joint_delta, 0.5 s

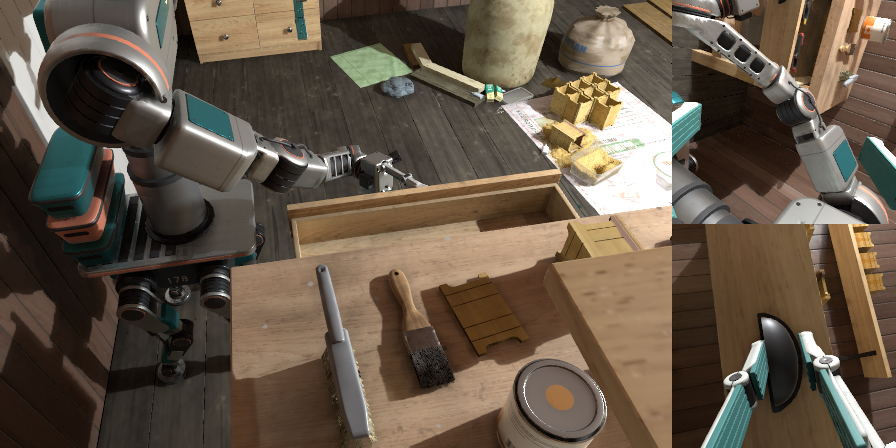R joints 55 -3 -97 42 44 -158 92, 657 -245 46, 51 -84 20, 1 23 97, 31. L joints 78 63 -60 126 -76 65 -142, 442 110 333, 0 -85 -53, 0 -53 85, 144. Torso joints 232. Camera 365 -1098 884, 7 69 -72, 99 -15 -4

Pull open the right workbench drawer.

R500484503501497510499469 L500500500500501500499500
